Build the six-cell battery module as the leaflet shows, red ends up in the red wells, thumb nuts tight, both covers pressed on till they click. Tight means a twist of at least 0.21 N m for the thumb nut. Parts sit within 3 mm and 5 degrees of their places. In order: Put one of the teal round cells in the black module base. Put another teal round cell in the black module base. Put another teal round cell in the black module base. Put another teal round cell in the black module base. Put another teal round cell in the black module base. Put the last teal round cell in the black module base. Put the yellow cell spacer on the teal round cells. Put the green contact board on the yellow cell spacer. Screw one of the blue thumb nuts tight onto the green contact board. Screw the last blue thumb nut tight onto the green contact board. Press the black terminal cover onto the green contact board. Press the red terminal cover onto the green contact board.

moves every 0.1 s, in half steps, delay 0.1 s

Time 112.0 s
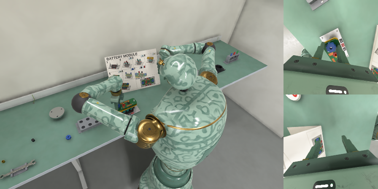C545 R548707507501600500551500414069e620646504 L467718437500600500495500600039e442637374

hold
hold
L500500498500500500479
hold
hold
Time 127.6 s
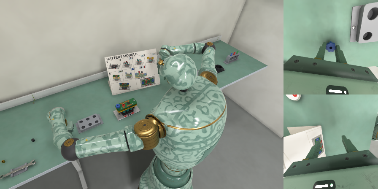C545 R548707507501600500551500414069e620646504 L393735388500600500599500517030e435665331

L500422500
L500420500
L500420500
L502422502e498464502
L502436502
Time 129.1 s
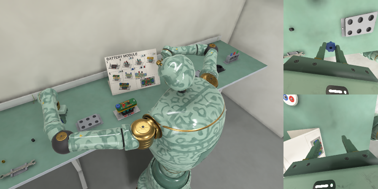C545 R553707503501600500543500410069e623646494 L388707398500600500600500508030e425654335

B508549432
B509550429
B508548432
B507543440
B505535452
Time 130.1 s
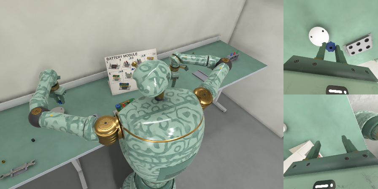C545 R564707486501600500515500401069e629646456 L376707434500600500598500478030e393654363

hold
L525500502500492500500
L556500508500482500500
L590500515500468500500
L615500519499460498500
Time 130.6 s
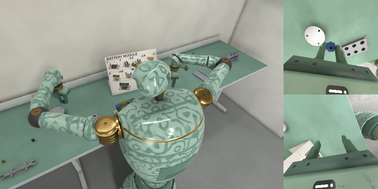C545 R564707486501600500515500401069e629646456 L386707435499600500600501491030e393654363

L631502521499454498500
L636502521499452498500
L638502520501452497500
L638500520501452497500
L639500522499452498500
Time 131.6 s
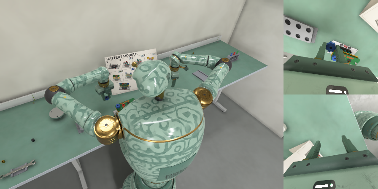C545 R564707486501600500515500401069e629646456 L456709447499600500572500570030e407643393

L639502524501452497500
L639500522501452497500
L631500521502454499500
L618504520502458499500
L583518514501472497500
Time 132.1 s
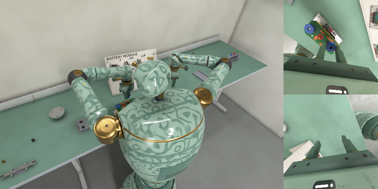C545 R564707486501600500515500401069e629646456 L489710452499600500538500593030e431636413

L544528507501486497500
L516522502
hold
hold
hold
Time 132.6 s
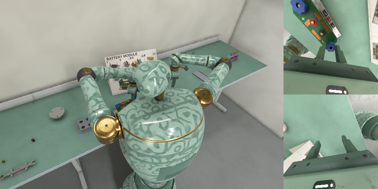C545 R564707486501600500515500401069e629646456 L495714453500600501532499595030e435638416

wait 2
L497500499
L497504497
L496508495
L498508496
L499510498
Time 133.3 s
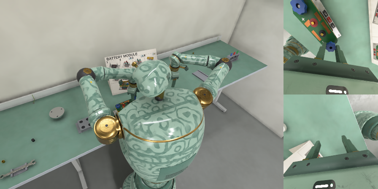C545 R564707486501600500515500401069e629646456 L494715453500600501532499595030e435639416

L502510499
L501510497
L499514498
L497512499
hold
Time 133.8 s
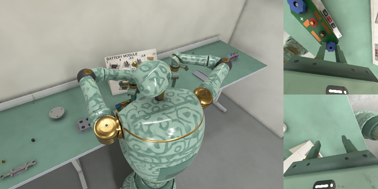C545 R564707486501600500515500401069e629646456 L495718453500600500532500595030e435640417

hold
L497504499500524500500
L497502499501568502500
L497502499501602502500
L497500499500616500500
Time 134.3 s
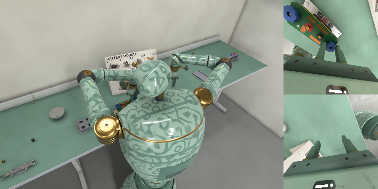C545 R564707486501600500515500401069e629646456 L495718452500600501567499574030e434644417

L497500499500618500500
L496500500500616500500
L496500500500616500500
L498500501500616500500
L498500501500616500500
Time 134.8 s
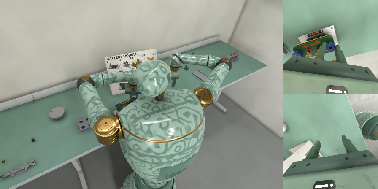C545 R564707486501600500515500401069e629646456 L495718451500600500598500478030e431654416

L498500501500614500500
L498500501500614500500
L498500501500616500500
L498502501500616500500
L498500501500614500500
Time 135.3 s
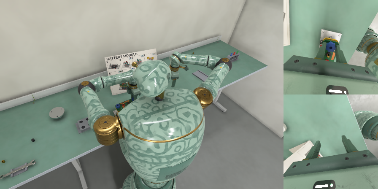C545 R564707486501600500515500401069e629646456 L494718451500600499530499405030e431662416

L498500501500614500500
L498502501500616500500
L500502500500616500500
L500500500500616500500
L500500500500614500500
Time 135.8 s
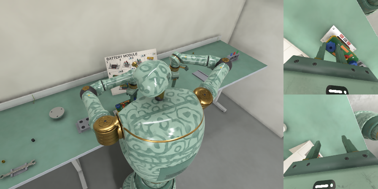C545 R564707486501600500515500401069e629646456 L493718451500600500433500426030e432671415

L500502500500614500500
L499502498500616500500
L499500498500616500500
L499500498500616500500
L499502498500616500500
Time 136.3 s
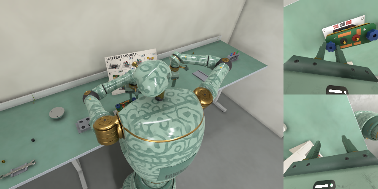C545 R564707486501600500515499401069e629646456 L493718452500600500402500520030e434679414

L499500498500616500500
L499500498500614500500
L499502498500616500500
L497502499500616500500
L497500499500590500514
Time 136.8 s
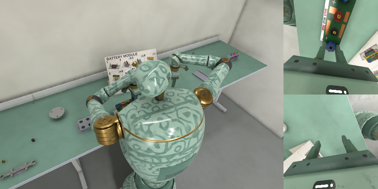C545 R564707486501600500515500401069e629646456 L494718453500600500468500595030e438687413

L497500499500546500509
hold
hold
L502500499500474500500
L502500499500430500500
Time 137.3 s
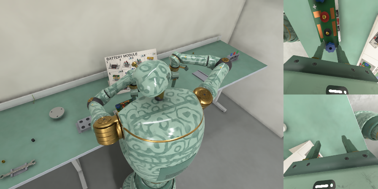C545 R564707486501600500515500401069e629646456 L494718453500600500482500598039e438688413

L499500498500398500500
L499498498500386500500
L500498500500384500500
L500498500500384500500
L498500501500384500500
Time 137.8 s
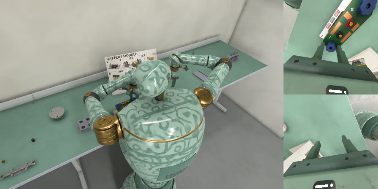C545 R564707486501600500515500401069e629646456 L493718452499600500408499539039e434677415

L497498499500386500500
L499498498500386500500
L501498497500386500500
L500498500500384500500
L500498500500384500500
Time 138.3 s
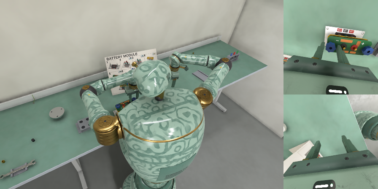C545 R564707486501600500515500401069e629646456 L493718451499600500420499440039e432666416

L499498498500386500500
L499498498500386500500
L499498498500384500500
L499498498500386500500
L499498498500384500500
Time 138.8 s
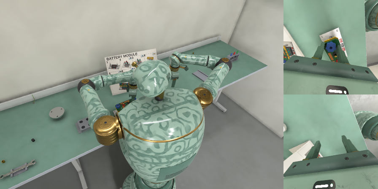C545 R564707486501600500515500401069e629646456 L494718451500600500511500401039e431655416

L501498497500384500500
L501498497500386500500
L502498499502386499500
L502500499502386499500
L500500500500384500500
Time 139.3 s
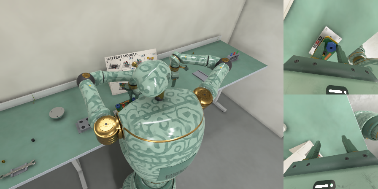C545 R564707486501600500515500401069e629646456 L495718451500600501591500459039e433645417

L499498498499384498500
L499498498499386498500
L501498497500386500500
L502498499500384500500
L502498499500386500500
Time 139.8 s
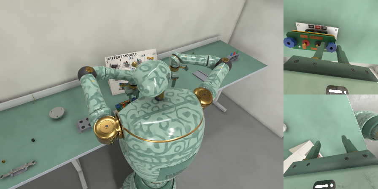C545 R564707486501600500515500401069e629646456 L495718452500600500581500559039e438634416

L500500500500386500500
L500498500500410500479
L500498500500454500500
hold
hold
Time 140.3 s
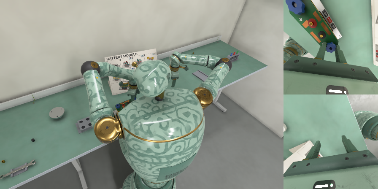C545 R564707486501600500515500401069e629646456 L494718453500600500532500595030e443627416

L499500498
L499502498500500500500
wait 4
L499502498500546500500
L499502498500594500500
L499502498500616500500
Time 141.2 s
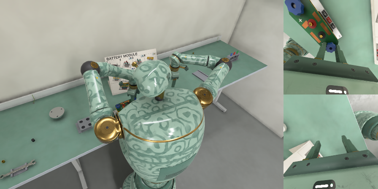C545 R564707486501600500515500401069e629646456 L495718453500600500551500586030e440631416

L499502498500616500500
L498502496500616500500
L498502496500616500500
L498502496500618500500
L498502496500618500500
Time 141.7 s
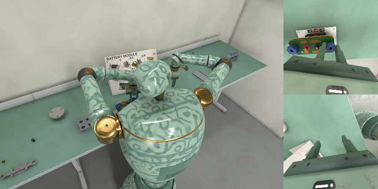C545 R564707486501600500515500401069e629646456 L495718452500600500600500500030e434642417

L497502497500616500500
L497502497500616500500
L497502497498616501500
L497502499498618501500
L496502500500618500500
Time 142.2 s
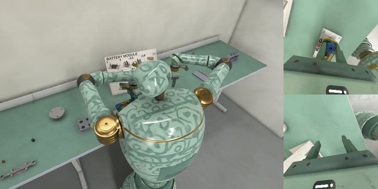C545 R564707486501600500515500401069e629646456 L495718451500600500551500414030e432652417

L496502500500616500500
L496502500500616500500
L496502500500618500500
L496502500500616500500
L496500502501616502500e504542498
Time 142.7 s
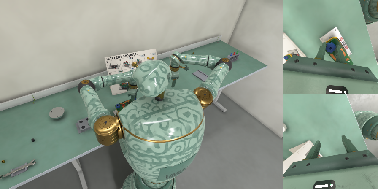C545 R564707486501600500515500401069e629646456 L494719451501600500450500413030e431661416

L496500502501616502500
L496500502500618500500
L496500502500616500500
L498500501500616500500
L498500501500616500500
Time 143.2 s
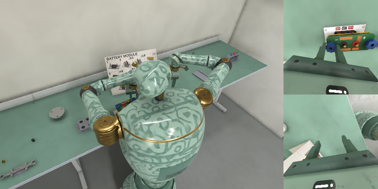C545 R564707486501600500515500401069e629646456 L493719452500600499400500498030e432671415

L498500501502618499500e510544493
L500500500502616499500
L500500500502616499500
L500500500500616500500e515542494
L500500500500608500514
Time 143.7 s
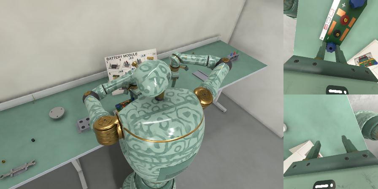C545 R564707486501600500515500401069e629646456 L494719453500600500449500586030e435681414

L500500500502570499509
hold
L499500498500504500500
L500500500500492500500
L500498500500454500500
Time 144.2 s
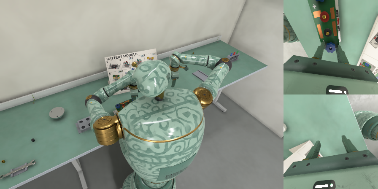C545 R564707486501600500515500401069e629646456 L494719453500600500488500599039e436684413

L502498499500410500500
L501500497500388500500
L499500498500384500500e489468505
L500498500500386500500
L500498500500384500500
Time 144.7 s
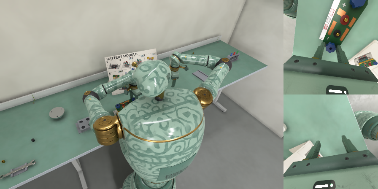C545 R564707486501600500515500401069e629646456 L493719452499600500418499557039e433675415

L500498500500384500500
L500498500502384499500
L499498498502386499500
L499500498500386500500e495470502
L499500498499384498500
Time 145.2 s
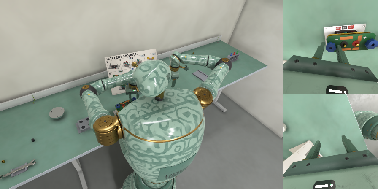C545 R564707486501600500515500401069e629646456 L493719451500600500409500458039e431665416

L499500498499384498500
L497498499500384500500
L499498498500386500500
L502498499500386500500
L502498499500384500500
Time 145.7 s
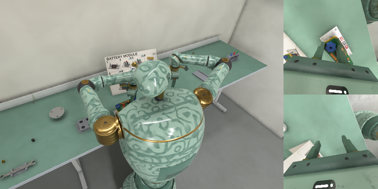C545 R564707486501600500515500401069e629646456 L494719451500600500490500400039e431655416

L499498498500384500500
L499498498499386498500
L501498497499386498500e504468498
L501498497500384500500
L501498497500384500500
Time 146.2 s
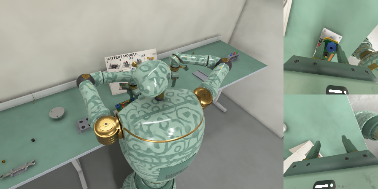C545 R564707486501600500515500401069e629646456 L495719451501600500581500442039e433646417

L500498500500386500500
L500498500500386500500
L500498500500386500500
L502498499499386498500
L502498499499384498500
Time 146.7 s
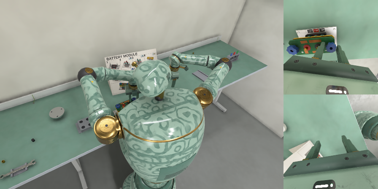C545 R564707486501600500515500401069e629646456 L495719452500600500592500540039e438635417

L502498499500384500500
L500498500500392500500
L500498500500432500500
L499498498500474500500
hold
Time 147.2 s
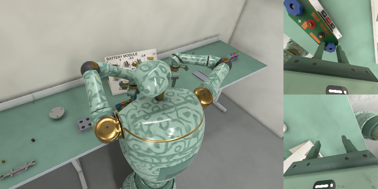C545 R564707486501600500515500401069e629646456 L495719453500600500532500595039e443627416

L499500498500500500479
hold
hold
hold
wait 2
L501500497500548500500
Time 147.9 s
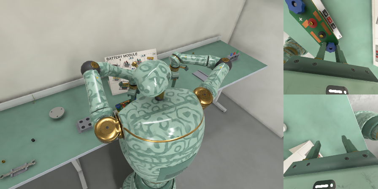C545 R564707486501600500515500401069e629646456 L494719453500600500531500595030e443627416

L501500497500594500500
L499500498500614500500
L499500498500616500500
L499500498500616500500
L498500496500616500500
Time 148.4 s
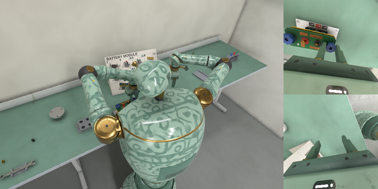C545 R564707486501600500515500401069e629646456 L495719452500600500595500530030e436637417

L498500496500616500500
L497500497500616500500
L497500497500616500500
L497500497500616500500
L497500499500616500500
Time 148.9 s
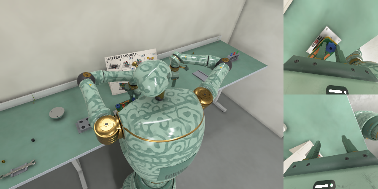C545 R564707486501600500515500401069e629646456 L495719451500600500574500433030e432648417

L496500500500614500500
L496500500500614500500
L496500500500616500500
L496500500500616500500
L496500500501616502500e499542498
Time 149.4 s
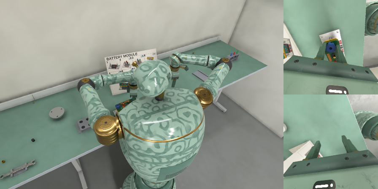C545 R564707486501600500515500401069e629646456 L494719451501600499479500402030e431658416

L496498502501616502500
L496498502500616500500
L498498501500614500500
L498500501503616501500
L498500501502616499500
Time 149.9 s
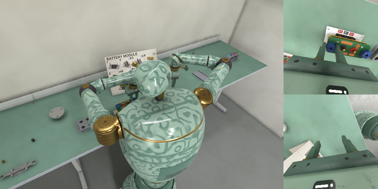C545 R564707486501600500515500401069e629646456 L493719451500600499405500469030e432667416

L498498501500616500500e507542495
L498498501500614500500
L498498501502614499500
L500498500502614499500
L500498500502616499500
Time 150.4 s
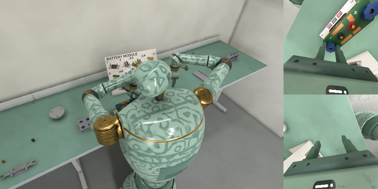C545 R564707486501600500515500401069e629646456 L493719452499600500425500566030e434677414

L500498500500616500500e515540494
L500498500500608500514
L500498500500570500509
hold
hold
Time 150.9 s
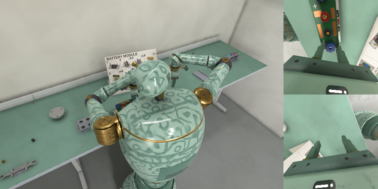C545 R564707486501600500515500401069e629646456 L494719453499600500488500599039e436684413

L501498497500492500500
L501498497500454500500
L500500500500412500500
L500500500502388499500e487468506
L500498500502384499500
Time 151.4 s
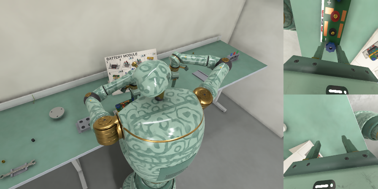C545 R564707486501600500515500401069e629646456 L494719453499600500440499580039e434679414

L499498498500384500500
L498498501500384500500
L500498500500384500500e493468503
L500498500499386498500
L499500498500386500500
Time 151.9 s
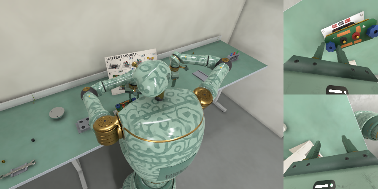C545 R564707486501600500515500401069e629646456 L493719452500600500401500488039e432669416

L497500499500384500500
L499498498500384500500
L499498498500384500500
L499498498500386500500
L499498498500386500500e501470502
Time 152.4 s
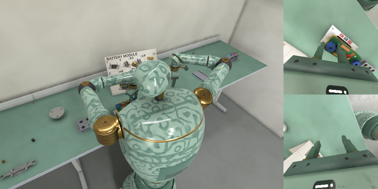C545 R564707486501600500515500401069e629646456 L493719451500600500460500408039e431659416

L501498497500386500500
L501500497500384500500
L502500499500384500500
L500498500500384500500
L501498497500386500500
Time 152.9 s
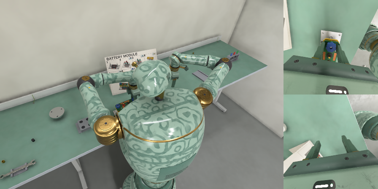C545 R564707486501600500515500401069e629646456 L494719451500600500560500420039e432650417

L501498497499386498500
L502498499500386500500
L500498500500384500500
L501498497500384500500
L501498497500386500500
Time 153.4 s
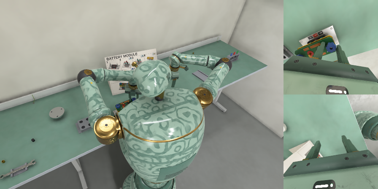C545 R564707486501600500515500401069e629646456 L495719452500600500599500511039e436639417

L500498500500386500500
L500498500502384499500
L500498500502384499500
L501498497500394500500
L500498500500432500500
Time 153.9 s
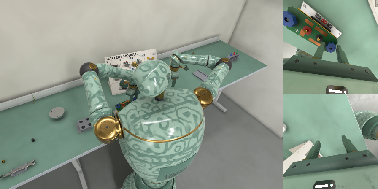C545 R564707486501600500515500401069e629646456 L494719453500600500543500590039e442628416

L500500500500472500500
hold
L499500498500502500479
hold
hold
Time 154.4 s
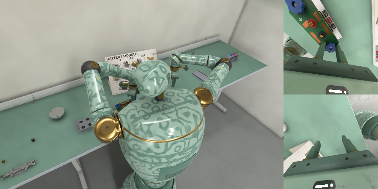C545 R564707486501600500515500401069e629646456 L494719453500600500532500595030e443627416

L501498497
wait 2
L501498497500546500500
L501498497500592500500
L501498497500614500500
L500498496499616498500
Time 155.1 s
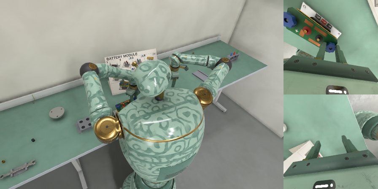C545 R564707486501600500515499401069e629646456 L495719453500600501575500566030e439633417

L500498496499616498500
L498498496500616500500
L498498496500618500500
L498498496500618500500
L498498496500616500500
